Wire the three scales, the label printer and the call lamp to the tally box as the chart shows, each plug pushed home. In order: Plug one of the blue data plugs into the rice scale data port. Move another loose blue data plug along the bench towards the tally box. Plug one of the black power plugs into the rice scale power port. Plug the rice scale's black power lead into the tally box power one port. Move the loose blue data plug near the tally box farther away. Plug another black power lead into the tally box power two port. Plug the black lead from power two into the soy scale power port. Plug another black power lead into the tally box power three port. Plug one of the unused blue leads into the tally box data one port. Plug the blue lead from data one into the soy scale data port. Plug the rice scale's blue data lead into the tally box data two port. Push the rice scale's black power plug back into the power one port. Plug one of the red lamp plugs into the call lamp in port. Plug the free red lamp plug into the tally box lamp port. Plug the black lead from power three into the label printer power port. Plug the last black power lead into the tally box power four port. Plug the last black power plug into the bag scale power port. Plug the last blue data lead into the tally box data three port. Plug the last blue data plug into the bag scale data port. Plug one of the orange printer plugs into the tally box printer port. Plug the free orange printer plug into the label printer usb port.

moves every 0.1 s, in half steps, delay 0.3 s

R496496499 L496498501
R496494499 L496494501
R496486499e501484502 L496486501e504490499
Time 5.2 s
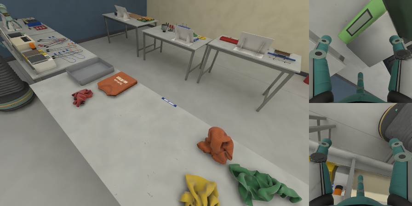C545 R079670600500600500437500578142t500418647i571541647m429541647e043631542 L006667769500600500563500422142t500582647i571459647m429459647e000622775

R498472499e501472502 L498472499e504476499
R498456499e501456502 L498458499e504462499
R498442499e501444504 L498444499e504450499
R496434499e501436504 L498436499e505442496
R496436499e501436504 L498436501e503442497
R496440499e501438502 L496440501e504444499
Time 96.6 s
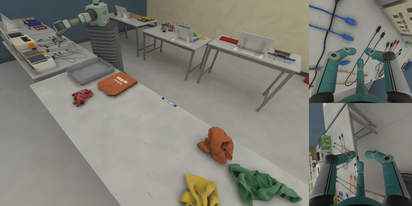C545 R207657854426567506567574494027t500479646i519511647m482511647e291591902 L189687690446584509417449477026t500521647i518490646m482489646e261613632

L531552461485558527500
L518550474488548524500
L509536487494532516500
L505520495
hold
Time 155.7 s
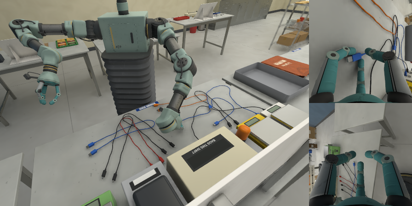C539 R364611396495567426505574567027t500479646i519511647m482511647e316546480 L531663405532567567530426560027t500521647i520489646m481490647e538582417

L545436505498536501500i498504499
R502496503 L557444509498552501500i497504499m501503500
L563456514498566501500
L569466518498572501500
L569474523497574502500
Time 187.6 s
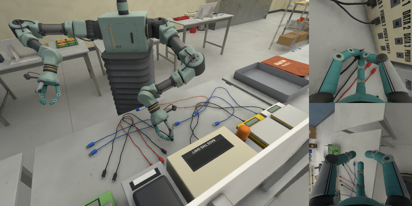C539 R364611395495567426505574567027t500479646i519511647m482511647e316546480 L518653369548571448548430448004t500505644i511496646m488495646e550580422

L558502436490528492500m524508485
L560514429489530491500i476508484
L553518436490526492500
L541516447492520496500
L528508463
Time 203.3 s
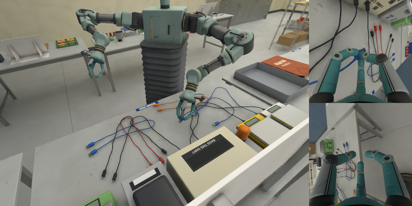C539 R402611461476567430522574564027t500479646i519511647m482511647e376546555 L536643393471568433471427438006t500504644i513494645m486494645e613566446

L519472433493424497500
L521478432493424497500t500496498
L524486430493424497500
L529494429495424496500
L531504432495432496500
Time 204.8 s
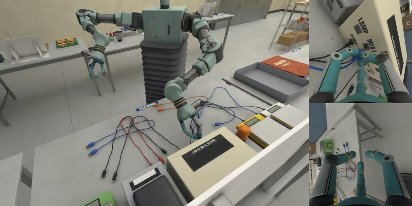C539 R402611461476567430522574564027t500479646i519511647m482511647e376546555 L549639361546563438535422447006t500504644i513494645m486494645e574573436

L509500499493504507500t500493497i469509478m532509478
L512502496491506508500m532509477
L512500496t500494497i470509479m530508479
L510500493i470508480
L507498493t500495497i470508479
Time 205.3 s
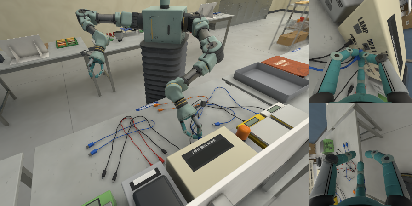C539 R402611461476567430522574564027t500479646i519511647m482511647e376546555 L549640360544562436535422448006t500504644i513495645m487494645e575573436

L506498491m531508479
L506496491
L506496491
L509494492t500496498
L509496492
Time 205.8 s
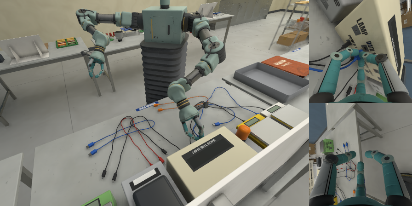C539 R402611461476567430522574564027t500479646i519511647m482511647e376546555 L550640358542562434536422449006t500504644i513495645m487494645e577573437

L509496492
L509498489
L510498486t500497498
L510498486
L510498486t500497499
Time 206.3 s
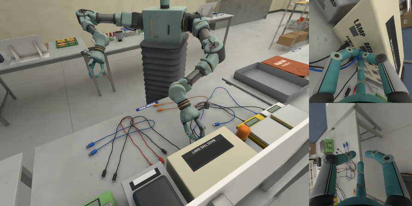C539 R402611462476567430522574563027t500479646i519511647m482511647e376546555 L551640357542562434536422449006t500504644i513495645m487494645e577573436

L511498485
L515498483m531508478
L515498483t500498499i469508479
hold
L510498493
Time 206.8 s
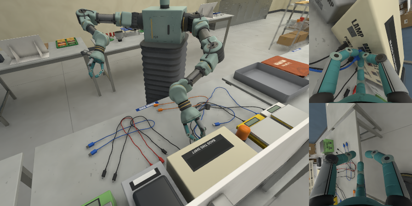C539 R402611462476567430522574563027t500479646i519511647m482511647e376546555 L552640355542562434536422449006t500503643i513494644m487493645e576574437

L506498501
L503500505
L502500506
hold
hold
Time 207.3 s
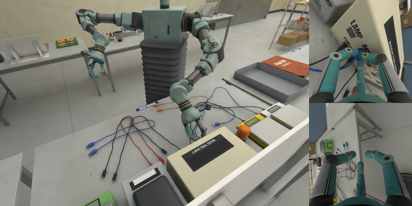C539 R402611462476567430522574564027t500479646i519511647m482511647e376546555 L552640355542562434536422449006t500503643i513493644m487493645e576574437

hold
L501496504t500498499i477509485m523510485
Lt500499500i491502496m509502496
L498496508t500501500i500499500m500499500
L496492512i500499500
L495484528t500501500i500499500m500499500
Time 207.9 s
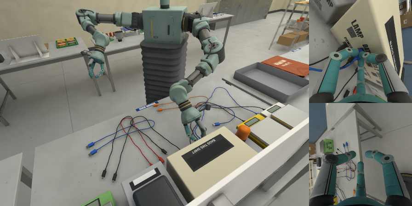C539 R402611461476567430522574564027t500479646i519511647m482511647e376546555 L552640355542562434536421450006t500504644i514495644m487494645e577574436

L496474544
L508466568503504501500
L523468586507508503500m501500499
L545478600512518506500t500507501i499500500m501500500e613462519
L567488607520528511500t500509502i498500501m502500501
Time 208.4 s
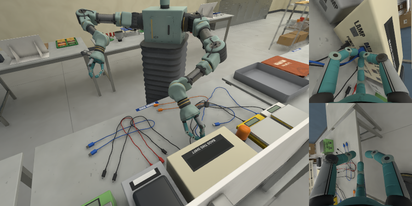C539 R402611461476567430522574564027t500479646i519511647m482511647e376546555 L551638359542562434536422450010t500505644i515493645m485493645e579572436

L583502610525536512500t500509502i499499501m501500501
L593508611530540511500m500500501
L594512612528540510500i500499501
L593512611530540508500
L589512611529542507500m500499500
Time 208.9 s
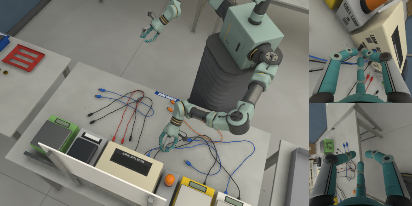C558 R494783544430567475563574522027t500479646i519511647m482511647e551718623 L528807368467571438469429436014t500514646i514493646m486493646e601737375

L640512501523542480500
L640510503521542479500
L640508501522542477500
L640510499520542475500
L640512497518542475500
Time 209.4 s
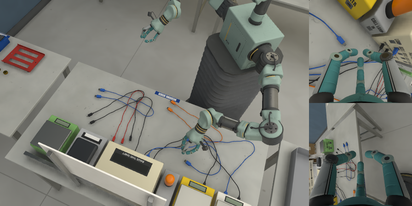C558 R494783544430567475563574522027t500479646i519511647m482511647e551718623 L556810368462584460443445439016t500515646i514492647m486492646e634734363

L638514497516542475500
L636516499516542475500
L634518501514542473500
L632522505512540473500
L618528504510538475500
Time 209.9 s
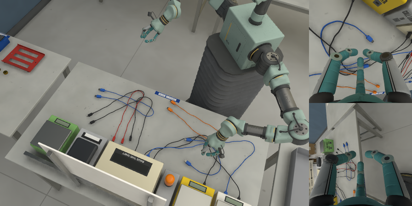C558 R494783544430567475563574522027t500479646i519511647m482511647e551718622 L583813368469593481420463452016t500515646i514492647m486492646e663732363

L602534503507534478500
L574536499505526482500
L552534499503520486500
L530522500
hold
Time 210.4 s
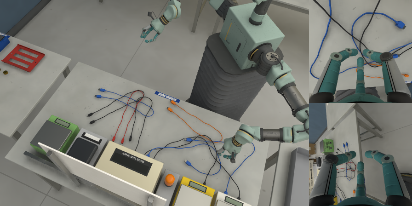C558 R494783544430567475563574522027t500479646i519511647m482511647e551717622 L607819369482598494406481473016t500515646i514492647m486492646e681731368

L506502500500502498500
hold
hold
hold
L488510495500502496500t500499500i497502499m502501499
L479526491501506490500t500495498i492505496m507504497
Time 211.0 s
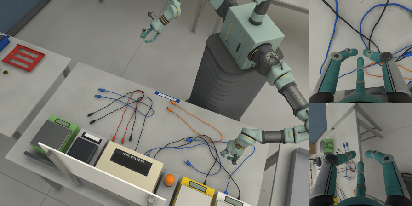C558 R494783544430567475563574522027t500479646i519511647m482511647e551717622 L612823368486599497403486479016t500515646i514492647m486492646e683731368

L471548486503508484500t500499500i497502499m502502499
L473562486503510482500t500495498i493504496m507504497
L483562491503510484500t500502501i504498502m497499502e415514476
L492552495501508488500t500502501m497498502
L498530500
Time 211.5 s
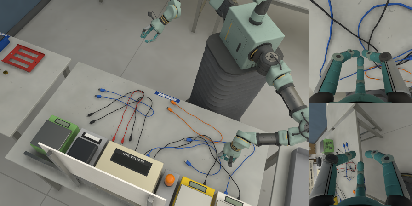C558 R494783544430567475563574522027t500479646i519511647m482511647e551717622 L609827367492600498402492482007t500513645i509495645m490494645e677732366

hold
hold
Lt500501501
hold
Lt500497501i497501501m502501501
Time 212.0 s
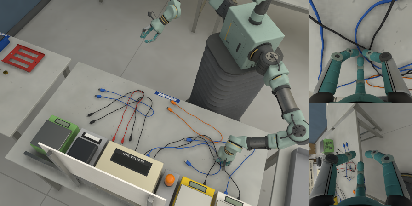C558 R494783544430567475563574522027t500479646i519511647m482511647e551717622 L608836366498600499401498486012t500514646i512493646m488493646e665734363

Lt500495501m503502501
L504502502t500495500i496502500
L513502509t500494500i495503500m504503500
L527502520t500494500i495503500m504503500
L544502535t500494500m504502500
L559500550502500498500t500493499i495503500m505503500
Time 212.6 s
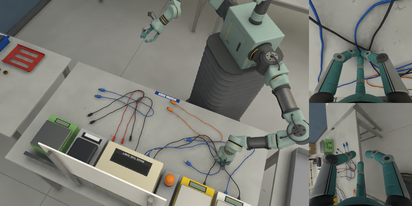C558 R494783544430567475563574522027t500479646i519511647m482511647e551717622 L607835366498600499401498486004t500509647i509495647m491494647e665734363

L570502561i494503499m505503499
L574500569t500496498i493503499m506504499
L573502571t500492496i492503496m507504496
L568502569t500484492i484508490m516509490
L556502560t500478487i476512482m523513482
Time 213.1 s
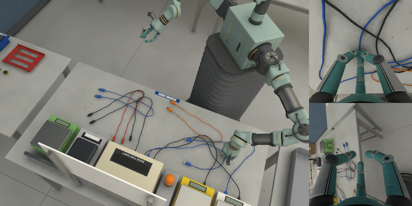C558 R494783544430567475563574522027t500479646i519511647m482511647e551717622 L616835373498600499401498486000t500506649i506498648m494497648e672734365

L545504547t500477486i475513480m523514481
L530504532t500477486
Li475513481
hold
hold
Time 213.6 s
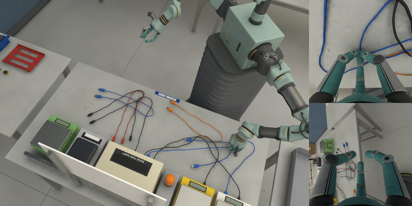C558 R494783544430567475563574522027t500479646i519511647m482511647e551717622 L626835384498600499401498486000t500506649i506498648m496497648e680733367

hold
Lt500480488i478512483m520513484
Lt500494494i491504492m507505493
Lt500511498i506495497m491496498
L508502503t500516499i512492499m486493499
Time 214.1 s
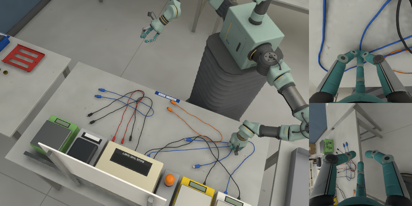C558 R494783544430567475563574522027t500479646i519511647m482511647e551717622 L627835386498600499401498486000t500506649i506498648m496496647e681732368

Lt500515499i512491500
Lt500512499
Lt500508500i504497501
Lt500503500
Lt500498501m498499501
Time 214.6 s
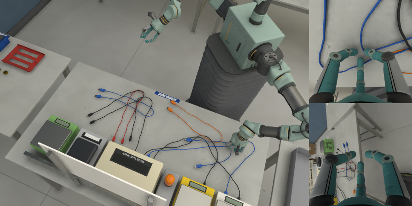C558 R494783544430567475563574522027t500479646i519511647m482511647e551717622 L628836386499600499401499486023t500521646i516491646m484491646e681733368

L502494502t500496501
L500484500t500495501
L496468496t500496500
L487452487498500506500
L476440476497496516500t500500499m501500500
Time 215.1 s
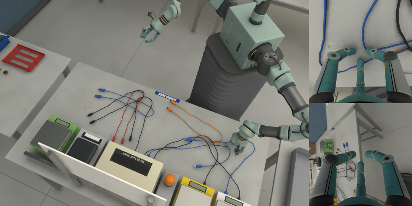C558 R494783544430567475563574522027t500479646i519511647m482511647e551717622 L628835386499600500401499486028t500523647i518489647m481489647e681733368

L458438463496494526500t500501500
L445444450494490536500
L432454443493490540500
L424466441491490544500
L422474445491490544500
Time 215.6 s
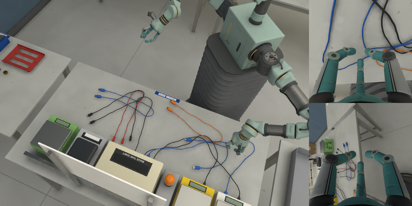C558 R494783544430567475563574522027t500479646i519511647m482511647e551717622 L623826382490600498402490484027t500521647i518489647m482489647e687731370

L421480449489490545500e500512502
L423488453489492545500e496516500
L423496457487492545500e484518493
L428504461489492543500e471512486
L438516470489492539500e461510483
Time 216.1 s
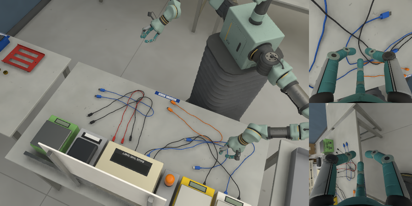C558 R494783544430567475563574522027t500479646i519511647m482511647e551717622 L607820370463592491410462479027t500521647i518489647m482489647e690730372

L449526477490494535500
L459530485492496532500
L469526490492498526500
L480518495495498518500
hold
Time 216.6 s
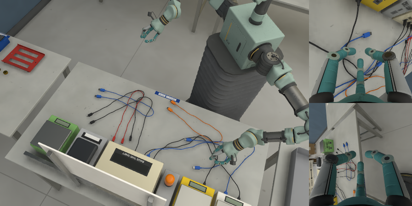C558 R494783544430567475563574522027t500479646i519511647m482511647e551717622 L593823363440578482425438478027t500521647i518489647m482489647e685733369

hold
hold
L502496502
hold
L492498497500502500500
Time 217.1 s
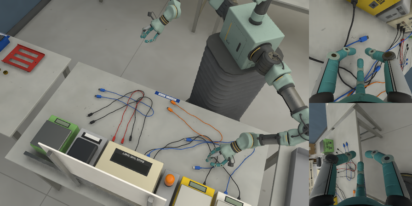C558 R494783544430567475563574522027t500479646i519511647m482511647e551717622 L589826362433571479432430479027t500521647i518489647m482489647e679735367

L479498487500504500500
L459504477500508500500
L444510468500512502500e431500481
Re498502498 L436522466500512502500e423510481
L438534468500510502500e421520485
L451542477500506500500e431528489
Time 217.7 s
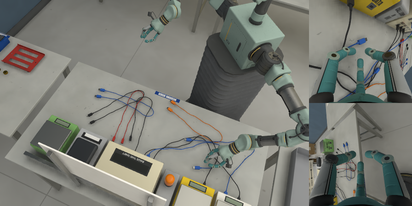C558 R494783544430567475563574522027t500479646i519511647m482511647e551717622 L586826360433571481431430481027t500521647i518489647m482489647e676734366

L467542486
L482532493
hold
hold
L500504502m499498501
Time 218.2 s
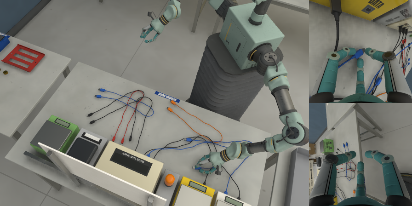C558 R494783544430567475563574522027t500479646i519511647m482511647e551717622 L575833354431571485431430485027t500521647i518489647m482489647e663737363

hold
Lm498497501
Lt500494500i496500501m503500501
Lm503500501
Lt500494500i496500501m503500501
Lt500494499i500497500m500498500
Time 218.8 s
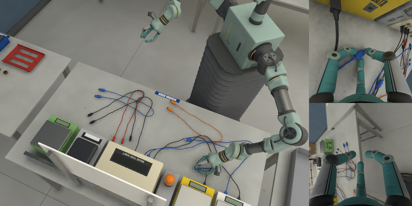C558 R494783544430567475563574522027t500479646i519511647m482511647e551717622 L574835354431571484431429485024t500521647i518492646m483492646e661739363

Lt500494500m499497500
Lt500495500
Lt500495500
Lt500499500i500498501m500498501
Lt500493496i491503497m508503497
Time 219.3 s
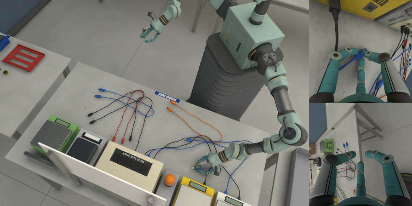C558 R494783544430567475563574522027t500479646i519511647m482511647e551717622 L574835354431571484431429485014t500511647i516494646m485493646e660739363

Lt500487493i483507492m517508492
L504500500t500483490i478510487m522511487
hold
L504494500
L506484500
L508468501
L510452501
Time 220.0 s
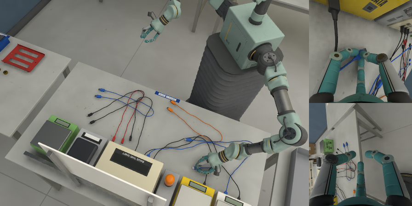C558 R494783544430567475563574522027t500479646i519511647m482511647e551717622 L574835354431571484431429485008t500506645i514494645m486494645e660739363

L512444503
L514444501
L512456501
L508472501
hold
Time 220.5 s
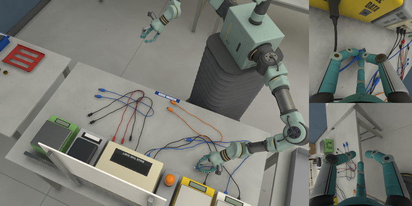C558 R494783544430567475563574522027t500479646i519511647m482511647e551717622 L575829354431571484431430485006t500504644i514494645m486494645e664736363

hold
hold
hold
L496494502500486502500
L490490499498472504500
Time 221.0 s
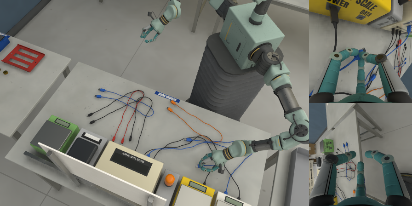C558 R494783544430567475563574522027t500479646i519511647m482511647e551717622 L576824354431571484431430485006t500504644i514494645m486494645e668734364

L484490497498460504500
L482490495496454504500e464514496
L482492495496452504500
L482496495496452504500
L484498493496452504500
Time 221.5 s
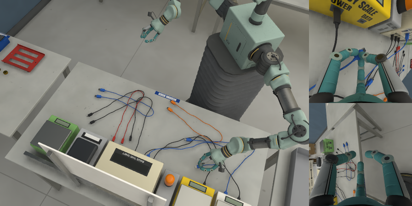C558 R494783544430567475563574522027t500479646i519511647m482511647e551717622 L575823353433570474435429475006t500503644i514494645m486494645e667734364

L482500493496452504500
L484502493496452504500
L485504491496452504500
L487506489496452504500
L487506489496452502500
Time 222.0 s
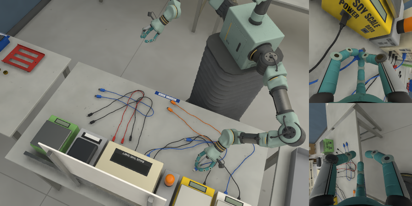C558 R494783544430567475563574522027t500479646i519511647m482511647e551717622 L571823351444567452448426458006t500503643i514494645m486495645e658737363

L489506489494452502500
L489506487494450502500
L489506487494450502500
L489506487494452502500
L487504485496462500500t500491495m521508488
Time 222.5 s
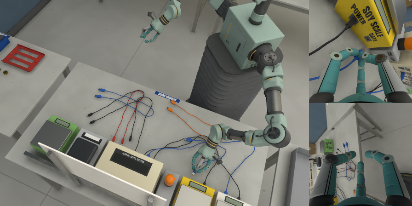C558 R494783544430567475563574522027t500479646i519511647m482511647e551717622 L569825348461565435465424445005t500502643i514494645m486495645e644742363

L489502481498472500500
L491500485498484500500
hold
L500498498
hold
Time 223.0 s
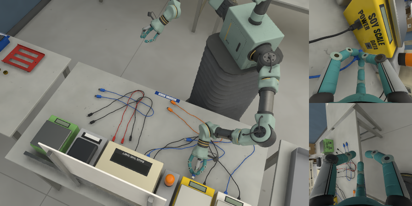C558 R494783544430567475563574522027t500479646i519511647m482511647e551717622 L567826344480563425482422440005t500502643i514494645m486495645e631747365

hold
L498498496498506502500t500488492i475511484m526511483
L495496492494510504500t500487491i474512483m527511482
L495496490494510504500i474512482
L495496490496506504500
L497496490m527511481
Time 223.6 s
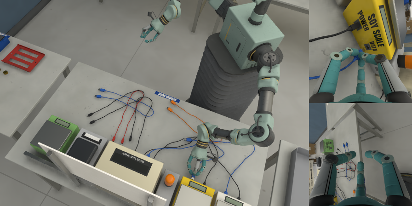C558 R494783544430567475563574522027t500479646i519511647m482511647e551717622 L566826343481562424482421441005t500502643i513494645m486495645e629747366

L497496490
L497496490
L497496490
L497496490
L497496490
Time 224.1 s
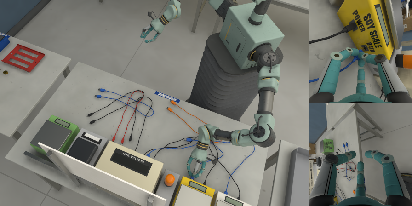C558 R494783544430567475563574522027t500479646i519511647m482511647e551717622 L565826341477560423482420443004t500501643i513495645m487495645e630747366

L497498488
L497498488
L499498488t500489493i473510482m528511481
L497498486
L497498484
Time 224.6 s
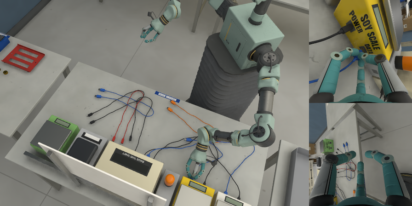C558 R494783544430567475563574522027t500479646i519511647m482511647e551717622 L564826339477560423482420443003t500501642i513495645m487495645e630747366

L497498484
L497498484
L497498482
L497498482t500491494i472510481m527511481
L497498482
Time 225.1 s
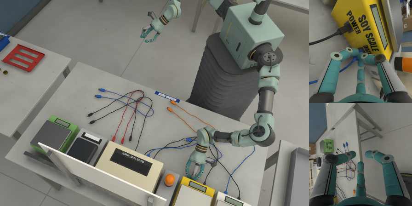C558 R494783544430567475563574522027t500479646i519511647m482511647e551717622 L563826337477560424482420443003t500500642i513494645m487494645e630747366

L499498484
hold
L503498492
L504498498
L504498500t500492495i472510482m528511481
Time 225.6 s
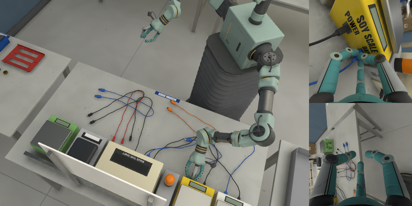C558 R494783544430567475563574522027t500479646i519511647m482511647e551717622 L562826336477560424481420443004t500499642i513494645m487494645e630747366

L506498502i472510481
hold
Li471509481
L504498500
Lt500492495
